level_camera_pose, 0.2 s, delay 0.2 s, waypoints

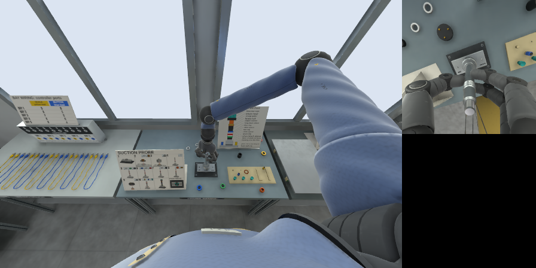R 34 777 475, 0 100 0, 92 0 -40, 8, tips 0 -19 158, 15 11 160, -15 13 160. Base. Head -9 48. Camera 945, 0 75 66, 100 0 0
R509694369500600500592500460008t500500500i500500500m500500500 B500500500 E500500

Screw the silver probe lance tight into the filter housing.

R509694370499600500536500407000t500505497i500495497m500494497 E501500
